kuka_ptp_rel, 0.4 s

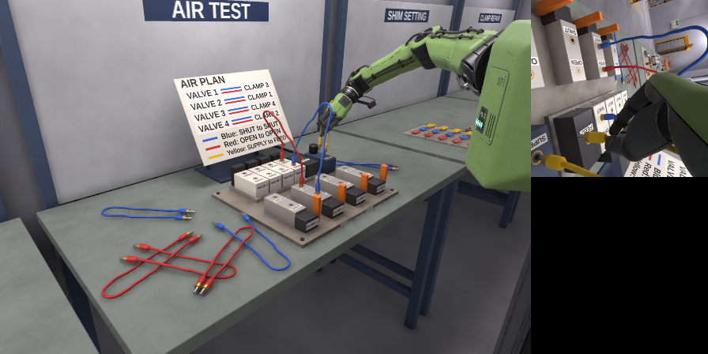R joints -42 97 52 73 17, 406 -603 1018, 61 -3 -79, 12 99 5, 0, tips 19 39 124, 21 57 126, 6 32 90, -10 39 107. Torso joints 746. Base. Camera 358 613 1361, 18 -90 -39, -98 -20 0

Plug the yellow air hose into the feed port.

PTP_REL {A1 -0.10, A2 -0.39, A3 0.38, A4 -0.86, A5 -0.08}
